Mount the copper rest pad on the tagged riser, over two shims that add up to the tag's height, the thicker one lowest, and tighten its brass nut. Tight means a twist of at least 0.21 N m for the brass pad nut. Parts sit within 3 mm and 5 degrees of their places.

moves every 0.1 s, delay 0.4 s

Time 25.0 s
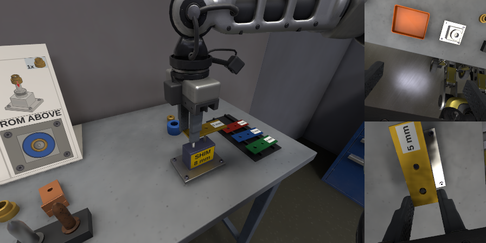C533 R503549319500600500548500412033e574493315 L386490239500600500587500549110e411470181 E471533

R500516500500501500500
R500516501
R500513501
R500509501
R500505500
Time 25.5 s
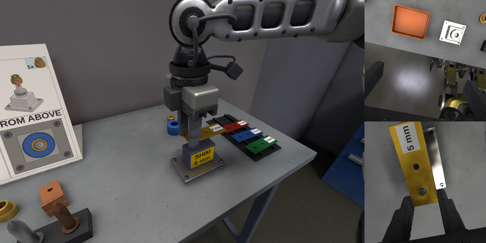C533 R502552319500600500548500412033e574494316 L386490239500600500587500549110e411470181 E471533

hold
hold
R500501500500500500514
R500501500500500500510
hold
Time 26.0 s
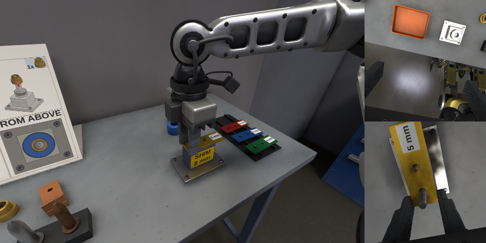C533 R502558319500600500547500412033e574496317 L386490239500600500587500549110e411470181 E471533

hold
hold
hold
hold
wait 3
R500486500e500492496
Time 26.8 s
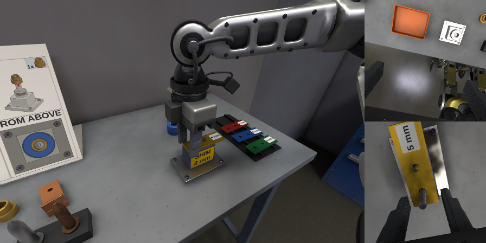C533 R502558319500600500547500412043e574496317 L386490239500600500587500549110e411470181 E471533

R502471500
R509460503
R518459510
R532473521500501500500
R544492530e533519490
R550502533500501500500e534524489
R550505532500501499500e531526490
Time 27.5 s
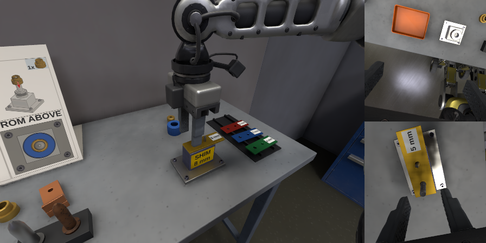C533 R505545320500600500547500412043e578494314 L386491239500600500587500549110e411470181 E471533

R545512529500501499500e525527491
R539522525500501499500e521526492
R528531519500501499500
R517537512500501500500
R509534506
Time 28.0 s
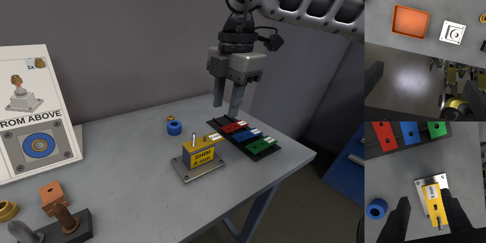C533 R529542336499600500545500411043e595507308 L386491239500600500587500549110e411470181 E471533

R503526502
R500517501
R500511500
R500505500
hold
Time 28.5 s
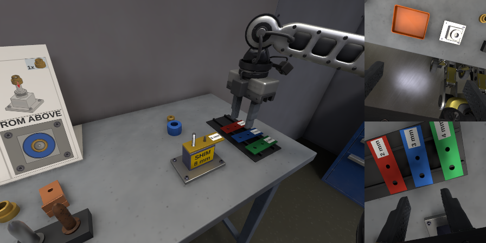C533 R540559343499600500544500410043e601517306 L386491239500600500587500549110e411470181 E471533

hold
R500508501
R499516501
R499518501500501499500
R499515501
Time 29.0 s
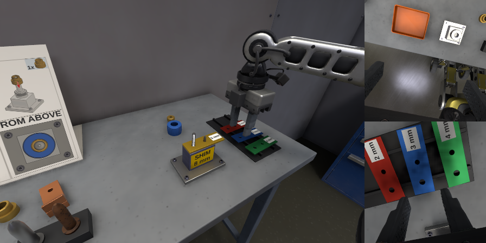C533 R540563343500600500544500410043e601518306 L386491239500600500587500549110e411470181 E471533

R499512501
R500508500
R501504500
hold
R500500500
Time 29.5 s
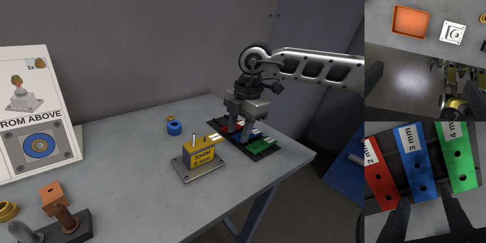C533 R540570344501600500543500410043e601519307 L386491239500600500587500549110e411470181 E471533

hold
R500500500500500500460
R500500500500500500460
R500500500500500500466
hold
hold
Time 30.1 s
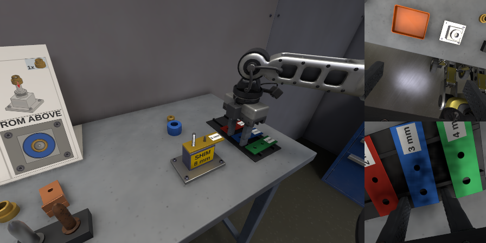C533 R540572344500600500543500410043e601520306 L386491239500600500587500549110e411470181 E471533

hold
R500488500
R500473500
R498459499500499500500
R495451497
R487449492500499500500
R478454486500499500500
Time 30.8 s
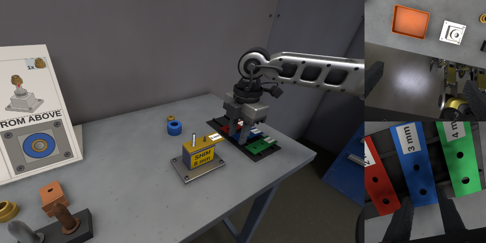C533 R540568344500600500543500410033e601519306 L386491239500600500587500549110e411470181 E471533

R467468478500498500500
R458481472e476472508
R454492469500499500500e473472508
R453498468499499500500e470475509
R455503471499498501500e469479509
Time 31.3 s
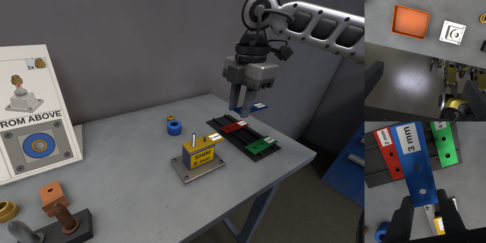C533 R532543339500600500545500411033e594508310 L386491239500600500587500549110e411470181 E471533

R460507474
R474514483
R488519492
R496516497
R499510499
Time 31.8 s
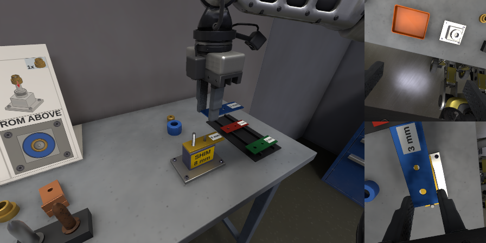C533 R508540323501600500548500412033e577494315 L386490239500600500587500549110e411470181 E471533

hold
hold
R500500500
hold
hold
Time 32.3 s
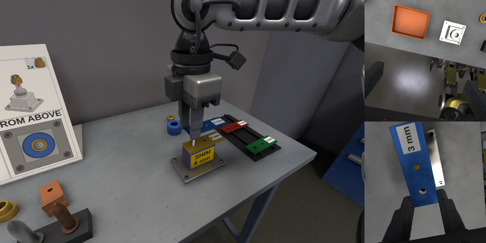C533 R503547319500600500548500412033e575495316 L386490239500600500587500549110e411470181 E471533

R499502500
R498504499501499499500
R499504499
R500503499
R500503500
R500504500
hold
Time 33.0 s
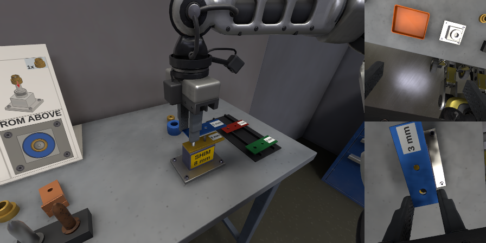C533 R502549319501600501548500413033e574495317 L386490239500600500587500549110e411470181 E471533

hold
hold
R500506500
R500512499
R500514500499500500500
R500512501
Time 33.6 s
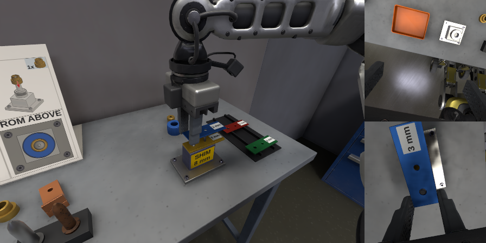C533 R503550319501600501548500412033e574496317 L386490239500600500587500549110e411470181 E471533

R500509501e500500500
R500506500
R500503500
hold
R500501500
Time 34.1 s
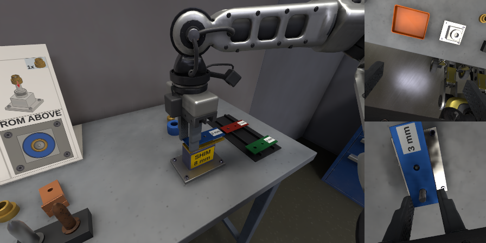C533 R503555319501600500548499413033e574498318 L386490239500600500587500549110e411470181 E471533

hold
R500501500500500500519
hold
hold
hold
hold
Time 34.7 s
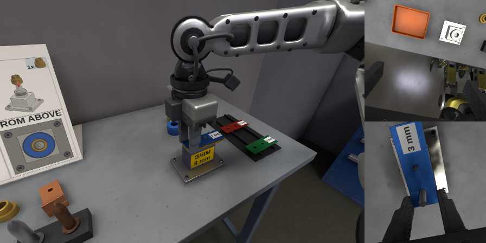C533 R503557319500600500548500412034e574498318 L386490239500600500587500549110e411470181 E471533

hold
R499488500
R498475499500501500500
R492464498500504500500
R484462497500507500500
R468475495500513500500e468477497
R454492492500518500500e454477499
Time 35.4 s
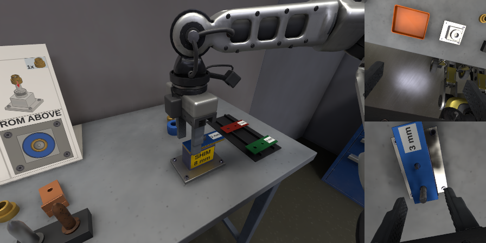C533 R502552319500600500548500412052e574496317 L386490239500600500587500549110e411470181 E471533

R446500488500522500500e446481498
R444501486500524500500e445485495
R445501486500525500500e446488492
R447501486500526501500e448490488
R447501485500527501500
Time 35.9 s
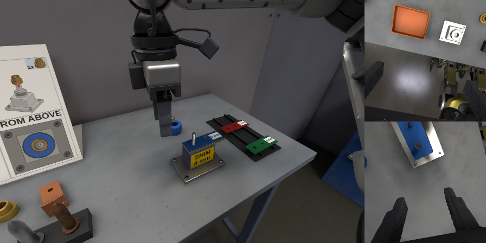C533 R486541316501600500527500404052e561487316 L386491239500600500587500549110e411470181 E471533

R446501485500527501500
R445502486501526501500
R447504488501525501500
R453511490500522501500
R460520493500519500500
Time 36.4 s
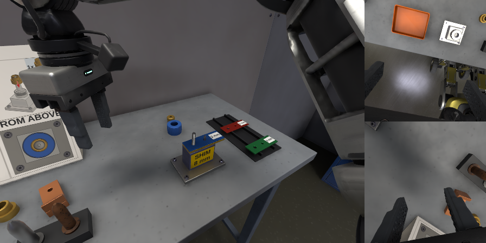C533 R457541308501600499478500402052e531481311 L386490239500600500587500549110e411470181 E471533

R472528495500516500500
R482533497500513501500
R491530500501509501500
R496524501501506501500
R499516501e497503500
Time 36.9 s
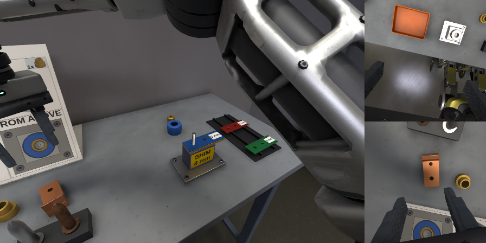C533 R431547302501600500441500420052e504486300 L386490239500600500587500549110e412470181 E471533

R500510500e498501499
R500504500
hold
hold
hold
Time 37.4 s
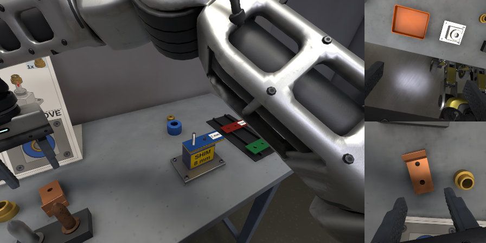C533 R428560302500600500431500428052e499492300 L386490239500600500587500549110e411470181 E471533

R505510497
R509520495499500499500
R508524497
R503524500
R501519500e499511508
R500513499e500510508
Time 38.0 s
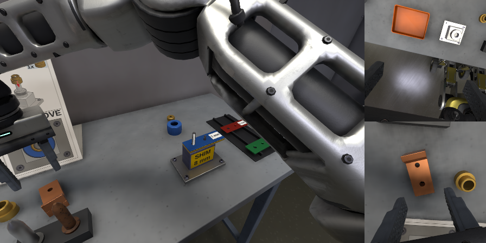C533 R429564301500600500431500427052e499492301 L386490239500600500587500549110e411470181 E471533

Re500505504
hold
R500500500
hold
R500500500500500500460
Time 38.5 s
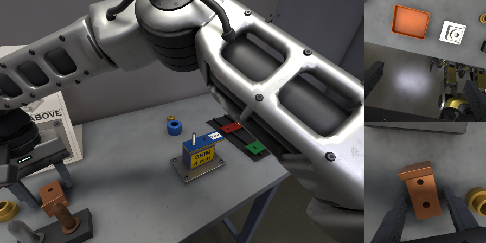C533 R430574300501600499431500428052e499497304 L386491239500600500587500549110e411470181 E471533

R500500500500500500460
R500500500500500500460
R500500500500500500490
R500500500500500500490
R500500500500500500490
hold
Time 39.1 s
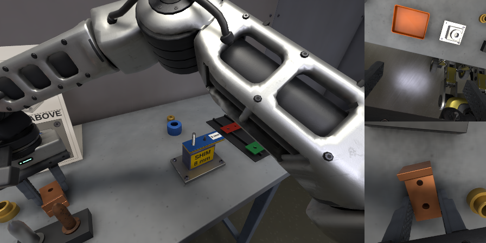C533 R430574300501600499431500428034e499497304 L386491239500600500587500549110e411470181 E471533

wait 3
R500487500
R500471500500498500500
R501453502500493501500
R505443503500486500500
R516442505500481500500
R530449507500478500500
R545464512500476500500
R556479515500475500500
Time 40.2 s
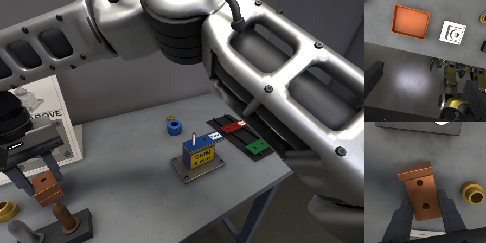C533 R431560301500600500437500423034e503491303 L386491239500600500587500549110e411470181 E471533

R561491516499474499500e559493521
R561497516499473499500e559500518
R561500516500473499500e559507516
R561501516500474499500e560512513
R560500517500475500500e559515509
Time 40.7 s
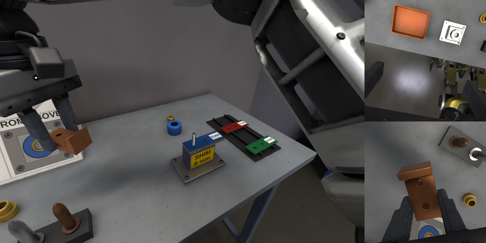C533 R453540307499600500476500403034e528483311 L386491239500600500587500549110e411470181 E471533

R559500518500476499500e558518505
R558501516500479499500e555521500
R554503513500482499500e551522496
R539510508500487499500e536519496
R521516505500493499500
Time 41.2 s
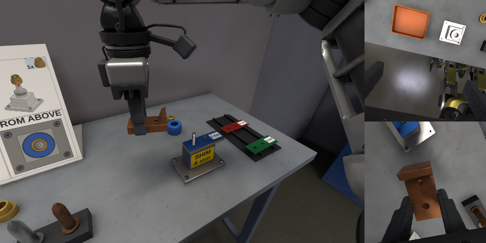C533 R486540316499600500525500403034e561489318 L386491239500600500587500549110e411470181 E471533

R508515503
R502509501
R500504500500500500500
hold
hold
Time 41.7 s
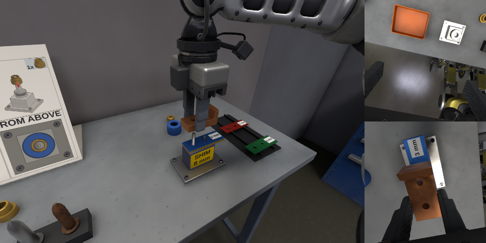C533 R506545321500600500548500412034e578499317 L386490239500600500587500549110e411470181 E471533

hold
R499500499500499499500
R498501499
R499501499500499499500
R500502500
R500502500
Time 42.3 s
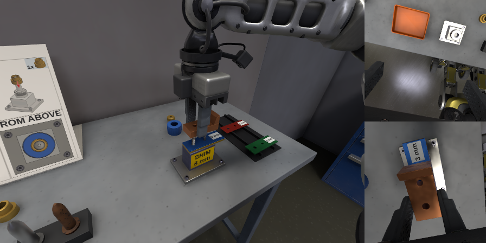C533 R506547321500600500548500412034e578499317 L386490239500600500587500549110e411470181 E471533

R500502500
R500501499
hold
hold
hold
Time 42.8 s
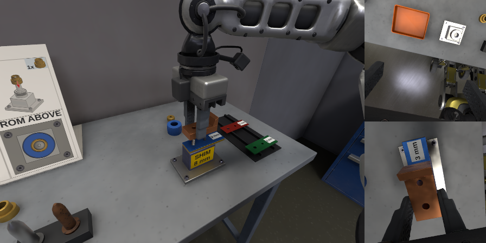C533 R506548321501600500549499413034e577499317 L386490239500600500587500549110e411470181 E471533

R500504500
R500510500
R500512500
R500511500501500500500
R500508500
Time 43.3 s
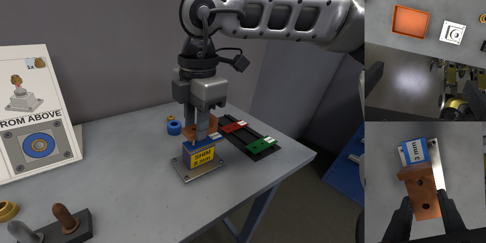C533 R506549321501600500549499413034e577500318 L386490239500600500587500549110e411470181 E471533

R500505500
hold
hold
hold
R500500500500501500514
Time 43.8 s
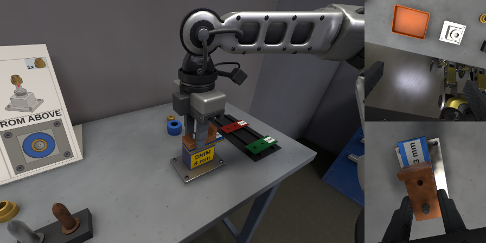C533 R506555321501600501549500413034e578502318 L386490239500600500587500549110e411470181 E471533

R500500500500501500510
R500500500500500500500
hold
hold
hold
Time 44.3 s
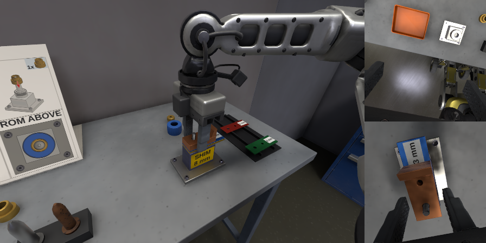C533 R506555321500600501549500413044e578502319 L386491239500600500587500549110e411470181 E471533

R500488500
R499474502500499500500e498489495
R496467510500496500500e494486496
R492468521500491500500
R487481537500484500500
R483494550499479500500
R482500556500475500500e470503512
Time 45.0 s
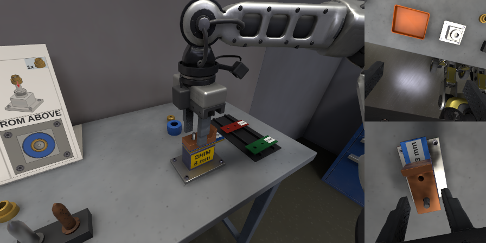C533 R506548322500600501550500413044e577498317 L386490239500600500587500549110e411470181 E471533

R481501556500473500500e467503511
R481502554501472500500e463505511
R481507551501473500500e462508511
R484516545501475500500e466512509
R487525537501478500500
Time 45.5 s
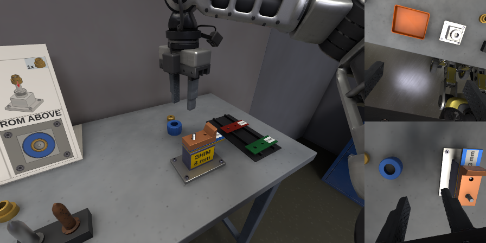C533 R498540345500600500578500437044e562498322 L386490239500600500587500549110e411470181 E471533

R491533526501482500500
R494535516501485500500
R497532509501489500500
R499526504501494500500
R500518501500497500500
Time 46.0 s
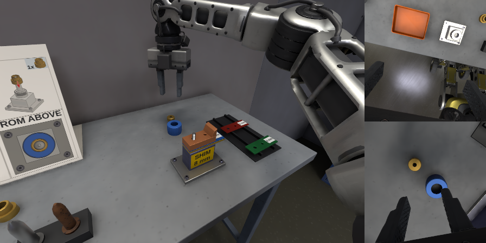C533 R489549369500600499597499478044e546506327 L386490239500600500587500549110e411470181 E471533

R500511500
R500505500
hold
hold
R501508503501501501500
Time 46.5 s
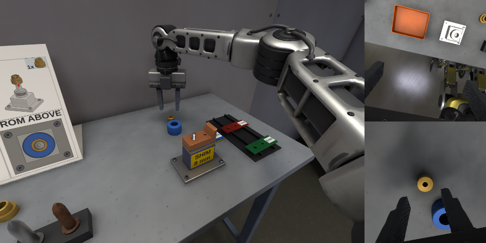C533 R488562372501600499600499492044e545511329 L386490239500600500587500549110e411470181 E471533

R502517506
R502520505
R501518503
R500514501
R500510500
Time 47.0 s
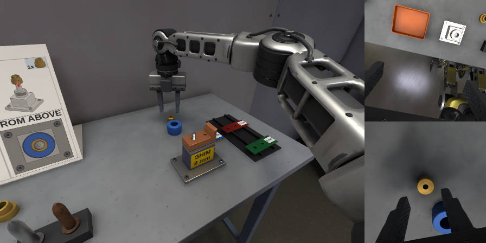C533 R488564373500600500600500492044e546512329 L386490239500600500587500549110e411470181 E471533

R500505499
hold
R500500500
hold
R500500500500500500460
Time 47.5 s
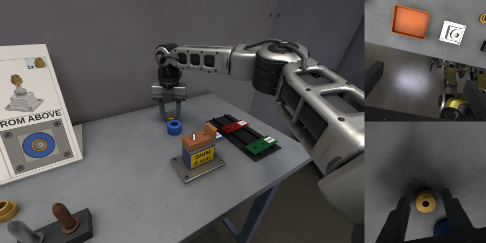C533 R489573374500600500600500491044e546516330 L386490239500600500587500549110e411470181 E471533

R500500500500500500460
R500500500500500500465
hold
hold
hold
R500488499
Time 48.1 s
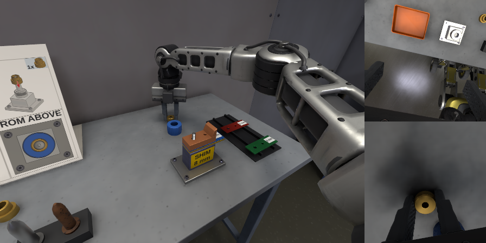C533 R489574374500600500600500491027e546516330 L386490239500600500587500549110e411470181 E471533

R500474499500499500500
R500459498500494500500
R502451496500489500500
R505448488500485500500e505475493
R508452478500482500500e513475492
R512463465500480500500
R515475454499479500500
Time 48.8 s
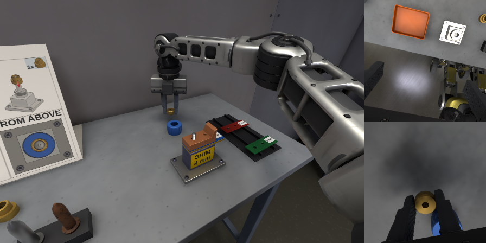C533 R489563374500600500600500495027e546512329 L386490239500600500587500549110e411470181 E471533

R517487449499479499500
R517495447499479499500
R516499446499479500500e531500492
R516499445499480500500e527499491
R515500447499483499500e522501492
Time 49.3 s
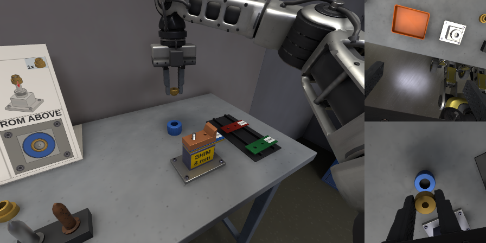C533 R494541359499600501596501529027e556502325 L386490239500600500587500549110e411470181 E471533

R514503453499486499500e518502494
R510510468499490500500
R505516483499494500500
R502516493
R500511498
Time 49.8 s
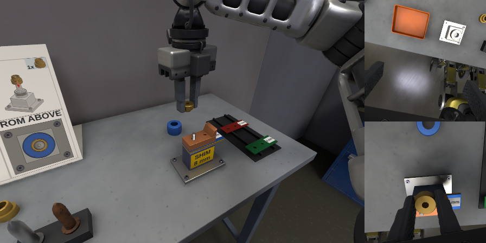C533 R503539327500600501576499564027e574502320 L386490239500600500587500549110e411470181 E471533

hold
hold
R500500500
hold
hold
